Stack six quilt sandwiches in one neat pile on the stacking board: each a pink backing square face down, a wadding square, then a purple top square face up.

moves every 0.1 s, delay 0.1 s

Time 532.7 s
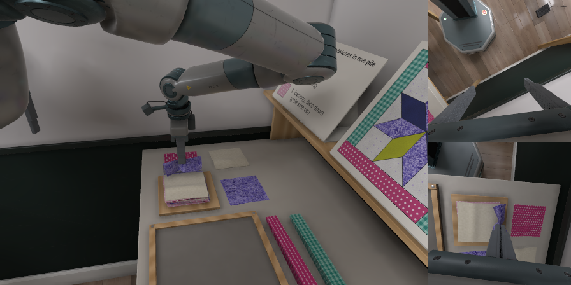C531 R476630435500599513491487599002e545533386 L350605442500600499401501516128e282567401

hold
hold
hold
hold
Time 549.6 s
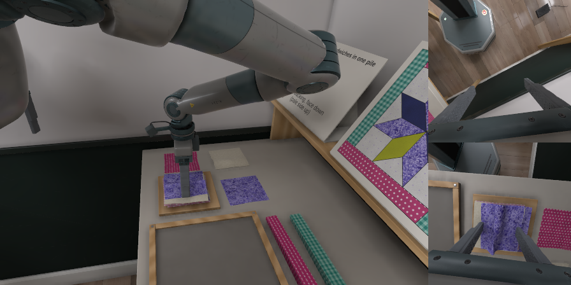C531 R479642420501600499489501599085e546536384 L350605442500600499401501516128e282567401

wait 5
R500499499
hold
hold
R500499500
R500499501
R500499502
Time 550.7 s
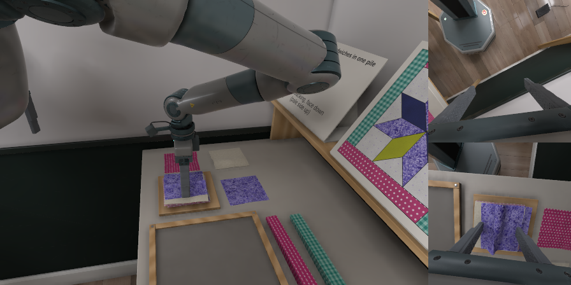C531 R479642420501600499489501599085e546536383 L350605442500600499401501516128e282567401

R500499502
R500499502
R500500502
R500500502
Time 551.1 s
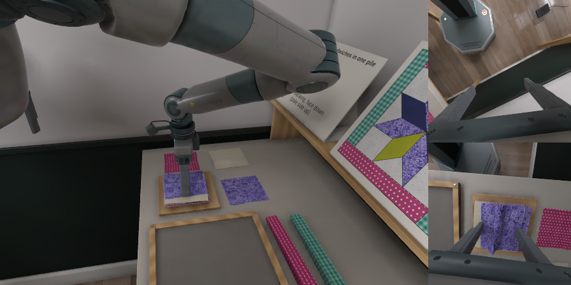C531 R479642421501600499489501599085e545536384 L350605442500600499401501516128e282567401

hold
hold
hold
hold
R499492500
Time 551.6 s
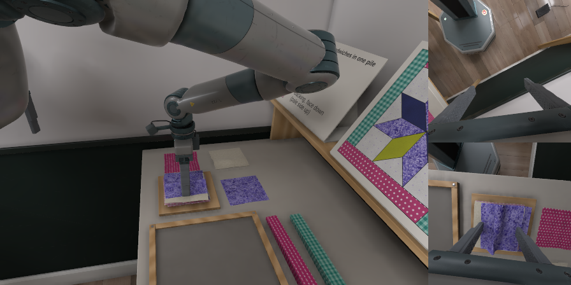C531 R479642421501600499489501599085e545536384 L350605442500600499401501516128e282567401

R499486502499500500490
R497483511497500500500
R496486519495500499473
R494492526491500499500
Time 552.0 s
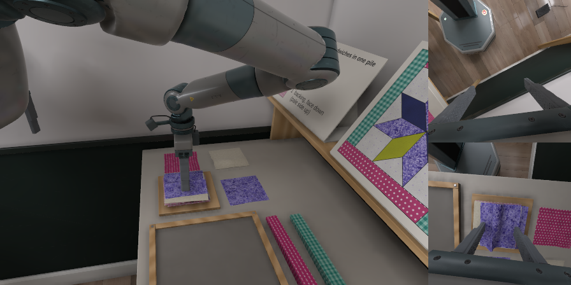C531 R479638424501600497489503599048e545534386 L350604442500600499401501516128e282567401

R494498529489500499492
R495506524490500499500
R496511517
R498511508
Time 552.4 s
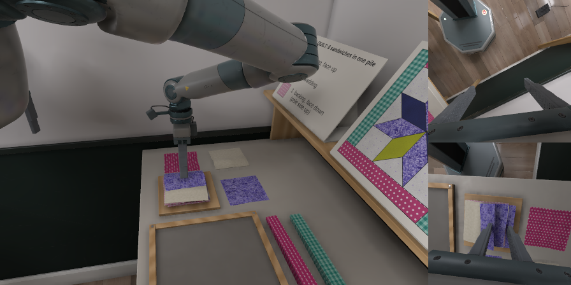C531 R477639432502599486489514598040e538535395 L349605442500600499401501516128e282567401

hold
hold
hold
hold
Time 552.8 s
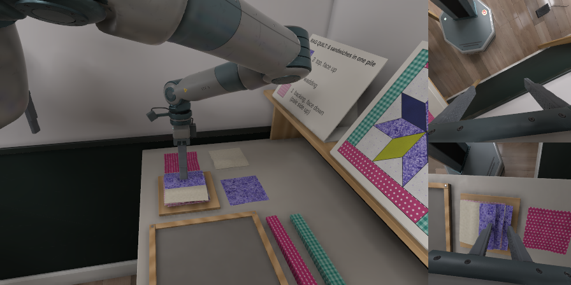C531 R477641433502599486489515598040e536536396 L349605442500600499401501516128e282567401

hold
R500494499
R501490498501500500495
R503488495505499500500
R505490491509498501494
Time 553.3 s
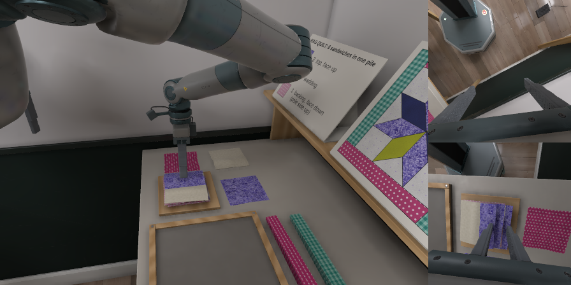C531 R477639433502599487489513598035e537535395 L349605442500600499401501516128e282567401

R505494486508498501500
R504498483e512496487
R502504486
R501508490
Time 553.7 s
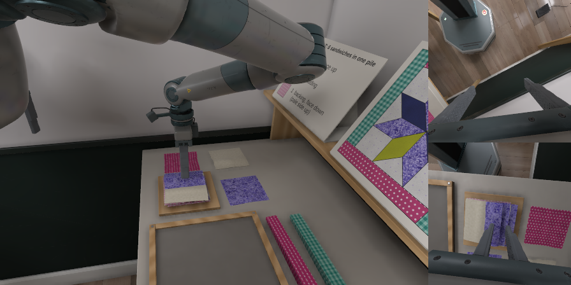C531 R479638429501600494487506599030e542533390 L350604442500600499401501516128e282567401

R501508495
hold
R500502499
hold
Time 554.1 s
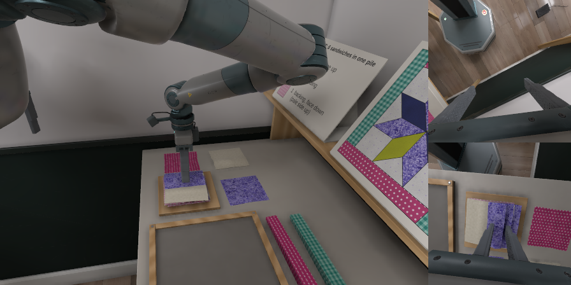C531 R479640428501600494487506599030e542534390 L350605442500600499401501516128e282567401

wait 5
R499500499
hold
hold
hold
R500500499
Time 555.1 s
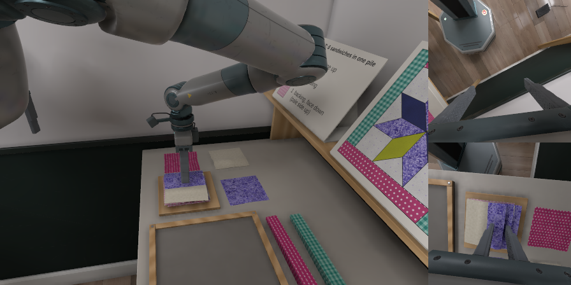C531 R479640428501600494487506599030e542535390 L350605442500600499401501516128e282567401

hold
R500501499
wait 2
R500500499
R500500499
R500501499
hold
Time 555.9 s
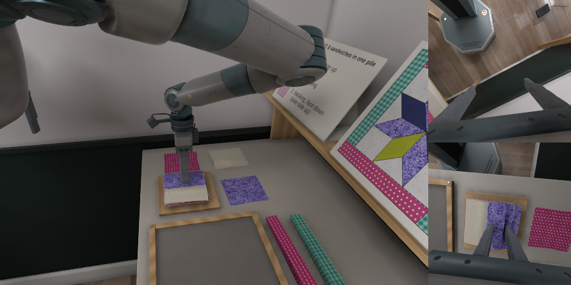C531 R479641428501600494487506599030e542535390 L350605442500600499401501516128e282567401

R499501500
hold
hold
R500500499
